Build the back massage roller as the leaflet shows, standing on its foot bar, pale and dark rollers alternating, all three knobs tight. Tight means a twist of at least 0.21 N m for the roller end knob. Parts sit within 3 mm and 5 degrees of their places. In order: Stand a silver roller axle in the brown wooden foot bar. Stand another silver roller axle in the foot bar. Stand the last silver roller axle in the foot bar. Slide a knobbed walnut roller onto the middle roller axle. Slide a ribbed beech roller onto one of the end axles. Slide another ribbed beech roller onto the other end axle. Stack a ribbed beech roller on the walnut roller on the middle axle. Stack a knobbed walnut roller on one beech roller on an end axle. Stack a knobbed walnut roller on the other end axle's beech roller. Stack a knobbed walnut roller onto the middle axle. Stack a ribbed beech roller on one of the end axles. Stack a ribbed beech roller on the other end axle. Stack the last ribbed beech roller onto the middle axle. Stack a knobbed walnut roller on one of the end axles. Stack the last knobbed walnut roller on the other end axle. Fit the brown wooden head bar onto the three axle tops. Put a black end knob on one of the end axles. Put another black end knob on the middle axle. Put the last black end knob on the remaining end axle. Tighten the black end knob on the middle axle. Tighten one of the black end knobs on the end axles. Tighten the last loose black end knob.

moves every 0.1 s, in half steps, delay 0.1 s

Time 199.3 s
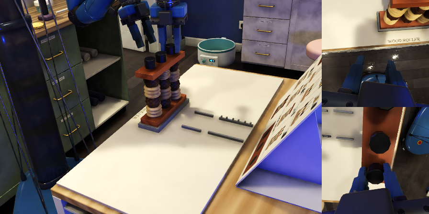C530 R500589487499600500403499525030e421529499 L481594519530591470428500430041e416583586

R500502500498608501514
R500500500498608501508
R500500500499600498500
R500500500499562498500
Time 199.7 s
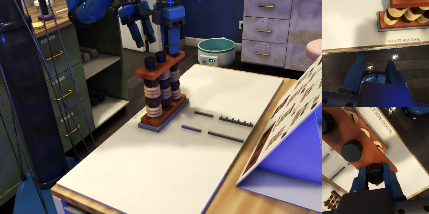C530 R499589487499600500463499593030e421529499 L481594519530591470428500430041e416583586

R500500500500520500500
hold
hold
hold
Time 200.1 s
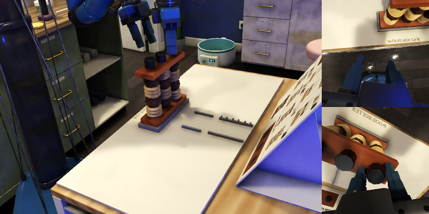C530 R500589487499600501490499599038e421530499 L481594519530591470428500430041e416583586

hold
R498500501500454500500
R500500500500408500500
R500498500500394500500
R500496500500392500500
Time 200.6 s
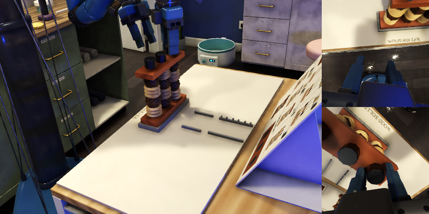C530 R499589487499600500456499590038e421530499 L481594519530591470428500430041e416583586

R498500501500392500500
R498502501500394500500
R498500501500394500500
R500500500500392500500
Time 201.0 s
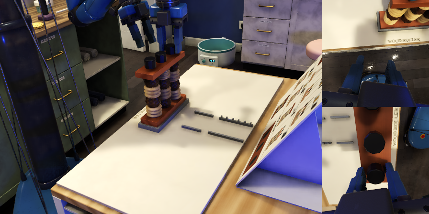C530 R500589487499600499404499529038e421530499 L481594519530591470428500430041e416583586

R500500500500392500500
R499498498500392500500
R497500500500394500500
R498500501500394500500
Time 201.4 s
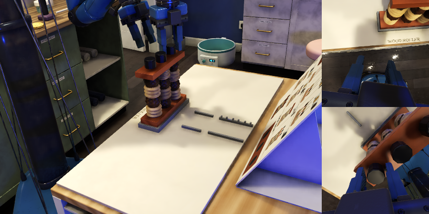C530 R500589487500600499409500458038e420530499 L481594519530591470428500430041e416583586

R500498500500392500500
R501498502500392500500
R500498500500392500500
R498498501500394500500
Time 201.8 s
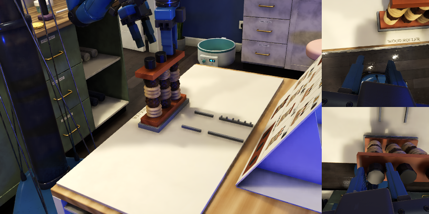C530 R500589487501600499479500402038e420531499 L481594519530591470428500430041e416583586

R500498500500394500500
R500498500500392500500
R500498500500392500500
R500500500500392500500
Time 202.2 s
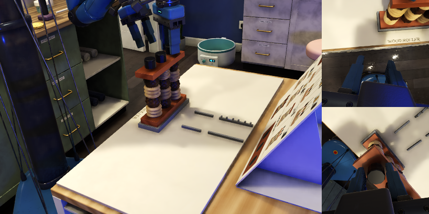C530 R500589488501600500558500418038e420531499 L481594519530591470428500430041e416583586

R500500500500392500500
R500500500500392500500
R500500500500392500500
R500500500500392500500
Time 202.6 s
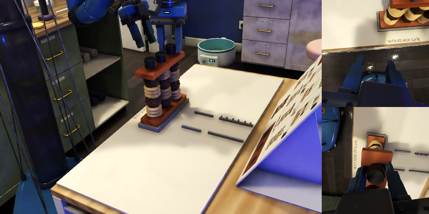C530 R500589488500600501597500477038e421530499 L481594519530591470428500430041e416583586

R500500500500394500500
R500498500500394500488
R500498500500392500500
R498500501500408500500
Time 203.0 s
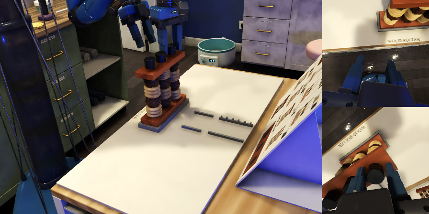C530 R500589488499600501583500556038e421529499 L481594519530591470428500430041e416583586

R500500500500484500500
R500502500500566500500
R499502498500602500500
R499502498499608498500
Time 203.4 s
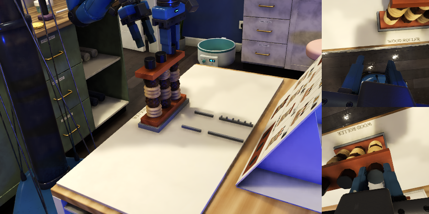C530 R500589488499600501567500574030e421529499 L481594519530591470428500430041e416583586

R499502498499608498500
R498500501500606500500
R498500501500606500500
R500500500500608500500
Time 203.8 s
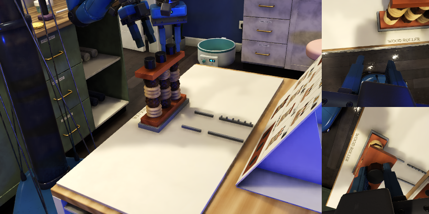C530 R500589488500600501599500511030e421530499 L481594519530591470428500430041e416583586

R500500500500608500500
R501500502500608500500
R501502502500608500500
R500502500500608500500
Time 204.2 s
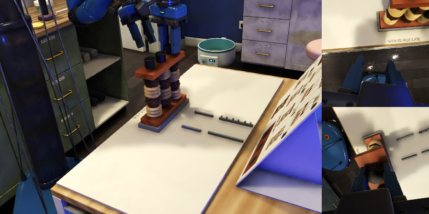C530 R500589488500600500576500435030e421530499 L481594519530591470428500430041e416583586

R500502500500608500500
R500502500500608500500
R500502500498606501500
R499502498498606501500
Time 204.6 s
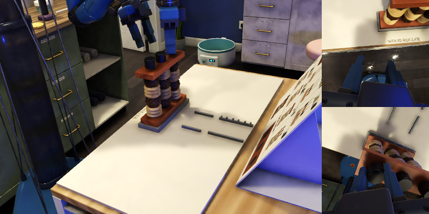C530 R500589488500600500492500400030e421530499 L481594519530591470428500430041e416583586

R499502498499608498500
R499502498499608498500
R499502498498608501500
R502502499498608501500
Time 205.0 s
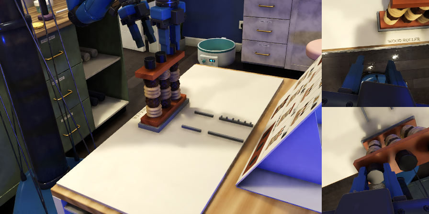C530 R500589487500600500422500438030e420531499 L481594520530591470428500430041e416583586

R502502499500608500500
R500500500500608500500
R499500498500608500500
R500500500500608500500
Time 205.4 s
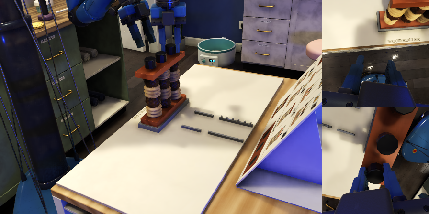C530 R500589487500600500400500505030e421530499 L481594519530591470428500430041e416583586

R500500500500608500500
R500500500500608500514
R500500500500606500508
R500500500500600500500
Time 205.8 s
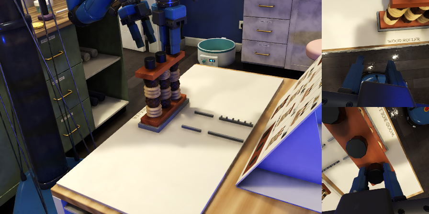C530 R500589487499600500437499577030e421530499 L481594519530591470428500430041e416583586

R500500500500562500500
R500500500500520500500
hold
hold
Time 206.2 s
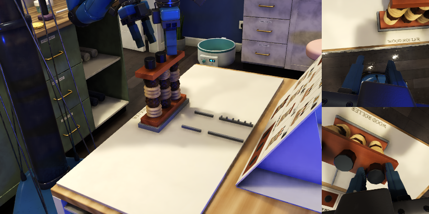C530 R500590488499600501490499599038e421530499 L481594519530591470428500430041e416583586

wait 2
R500500500500454500500
R498500501500408500500
R498500501500394500500
R500500500500394500500
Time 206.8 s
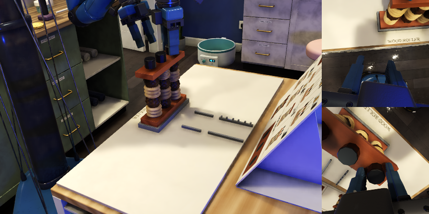C530 R500590488499600500456499590038e421530499 L481594519530591470428500430041e416583586

R500498500500394500500
R500498500500392500500
R500500500500392500500
R499500498500392500500
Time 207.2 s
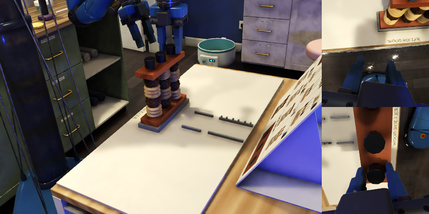C530 R500589487499600500408499539038e421530499 L481594519530591470428500430041e416583586

R497498500500392500500
R497498500500392500500
R498500501500394500500
R500500500500394500500
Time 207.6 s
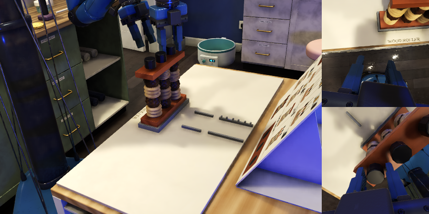C530 R500589487500600499409499458038e420530499 L481594519530591470428500430041e416583586

R501500502501392502500
R501500502501392502500
R500500500500392500500
R500498500500394500500
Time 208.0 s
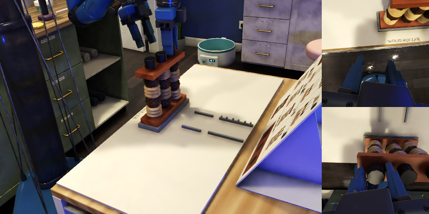C530 R500590487500600500479500402038e421529499 L481594519530591470428500430041e416583586

R500498500500394500500
R500500500500392500500
R500502500500392500500
R500500500500394500500
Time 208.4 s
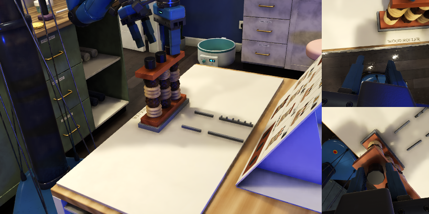C530 R500589488500600500549500413038e421529499 L481594519530591470428500430041e416583586

R500498500500394500500
R498500501500392500500
R498500501500392500500
R500500500500392500500
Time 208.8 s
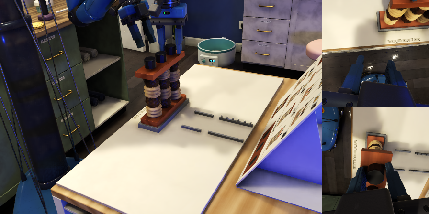C530 R500590488500600500599500487038e421530499 L481594519530591470428500430041e416583586

R500500500500392500500
R500500500500394500488
R500500500500394500500
R500498500500408500500
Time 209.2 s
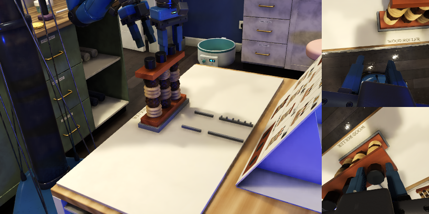C530 R500590488500600500576500564038e421530499 L481594519530591470428500430041e416583586

R498498501500484500500
R498500501500566500500
R498500501500602500500
R498500501500608500500
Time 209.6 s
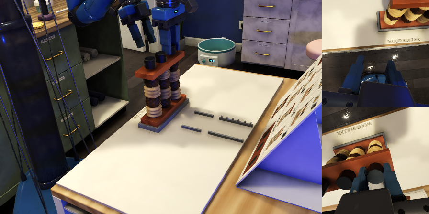C530 R500590488500600500567500574030e421530499 L481594519530591470428500430041e416583586

R498500501500608500500
R500500500502608499500
R500498500502608499500
R501500502500608500500
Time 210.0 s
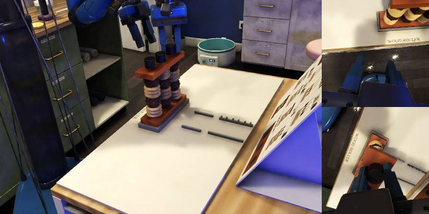C530 R500590488500600500600500501030e421530499 L481594519530591470428500430041e416583586

R501500502500606500500
R500500500500606500500
R500500500500608500500
R500500500500608500500
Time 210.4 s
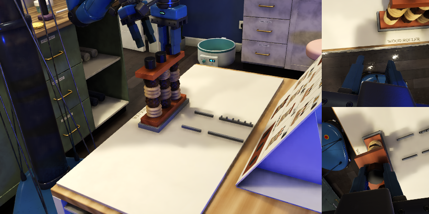C530 R500590488500600500576500435030e421530499 L481594519530591470428500430041e416583586

R500500500500608500500
R499500498500608500500
R499500498500608500500
R499498498500608500500
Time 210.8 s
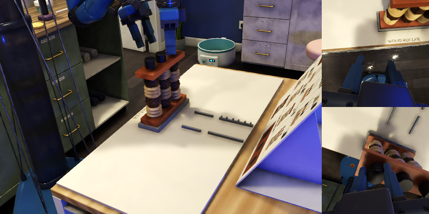C530 R500590488500600500492500400030e421530499 L481594519530591470428500430041e416583586

R499498498498606501500
R499498498498606501500
R499500498498608501500
R499500498498608501500
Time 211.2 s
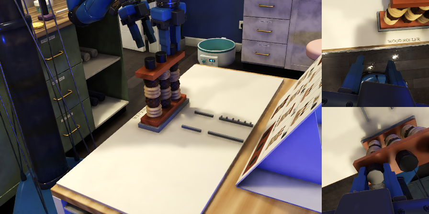C530 R500590487500600500422500438030e421530499 L481594519529591470428500430041e416583586

R499500498498608501500
R499500498498608501500
R499500498498608501500
R500500500498608501500
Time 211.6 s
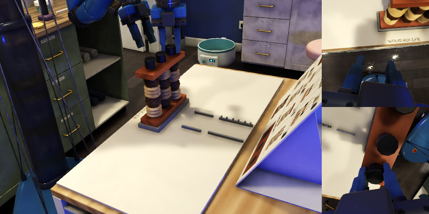C530 R500590487499600500401499516030e421530499 L481594519530591470428500430041e416583586

R500500500500608500500
R500500500500608500514
R500500500500608500508
R500500500500600500500
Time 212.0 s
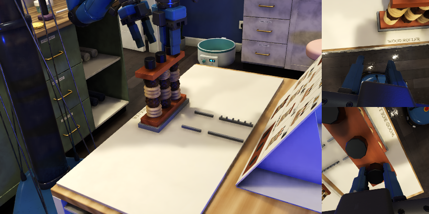C530 R500590487499600500445499584030e421529499 L481594519530591470428500430041e416583586

R500500500500560500500
R500500500500520500500
hold
hold
